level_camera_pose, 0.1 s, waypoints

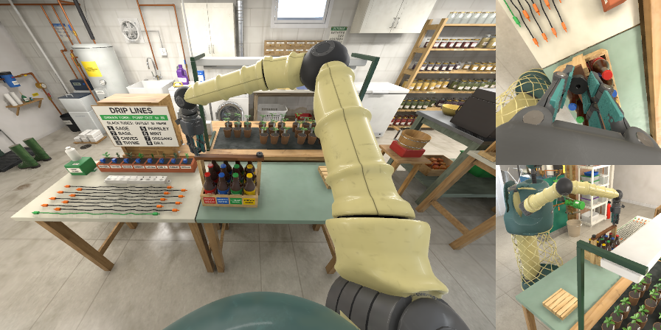R -238 426 659, 0 100 0, 66 0 76, 27. Base. Camera 1515, 0 62 78, 100 0 0
R440607415500600500566500576027 B500500500

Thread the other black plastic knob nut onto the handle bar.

R441608415500600500566500575000 B500500499
